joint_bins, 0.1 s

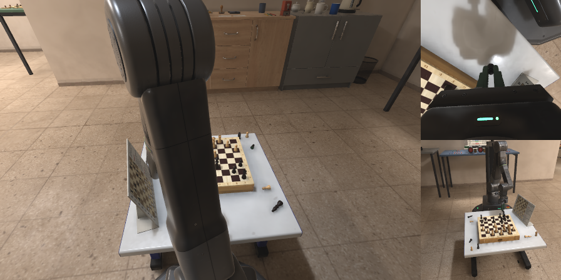R joints -29 23 123 0 34 -23, 338 79 464, 0 0 -100, -78 63 0, 11. Torso joints 20. Base. Camera -84 1 1075, 79 1 -61, 1 -100 0

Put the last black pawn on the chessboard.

142 130 118 128 135 114 17 128 128 128 128
